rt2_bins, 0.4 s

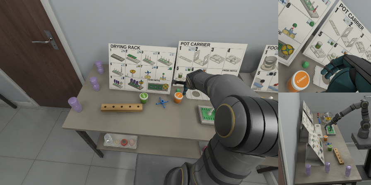R 502 -48 144, 2 3 -100, 93 -38 1, 41, tips 13 13 105, 18 66 105, 4 66 105. Base. Head 5 50. Camera 16 165 679, 64 6 -77, 9 -100 0

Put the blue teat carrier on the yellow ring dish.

0 131 182 95 123 131 140 125 128 128 128 128 128 128 128 128 128 128 128 128 128 128
